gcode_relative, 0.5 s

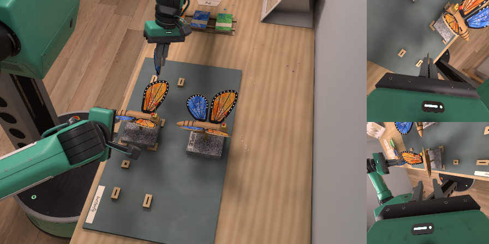R 414 -278 221, -6 71 -70, 2 -70 -71, 26. L 435 29 155, -12 -29 -95, -78 -56 27, 2. Camera 738 -798 1015, -17 58 -80, 97 26 -1

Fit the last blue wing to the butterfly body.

T2 G91 G1 X-18.9 Y-35.2 Z8.3 A-4.7 B7.6 C17.6 S0.4
